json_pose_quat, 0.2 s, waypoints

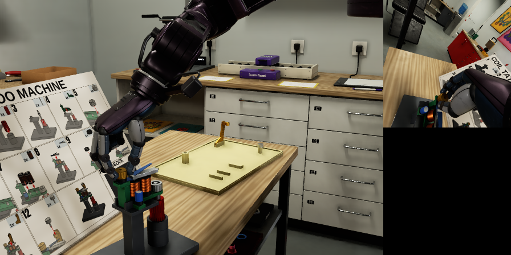R 502 76 169, 0 0 -100, 95 31 0, 11, tips 13 27 104, 21 51 105, 5 51 104, -9 36 47, -19 36 42. Base. Camera 435 683 402, -6 -96 -27, -100 7 0
{"arm": {"position": [0.502, 0.076, 0.169], "rotation": [0.000, 0.586, 0.811, 0.001], "gripper": 0.011, "thumb": [0.013, 0.027, 0.104], "index": [0.021, 0.051, 0.105], "middle": [0.005, 0.051, 0.104], "ring": [-0.009, 0.036, 0.047], "little": [-0.019, 0.036, 0.042]}, "base": [0.000, 0.000, 0.000]}

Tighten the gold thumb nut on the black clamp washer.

{"arm": {"position": [0.502, 0.076, 0.170], "rotation": [0.002, 0.586, 0.810, 0.000], "gripper": 0.000, "thumb": [0.015, 0.040, 0.099], "index": [0.018, 0.043, 0.102], "middle": [0.005, 0.046, 0.102]}}
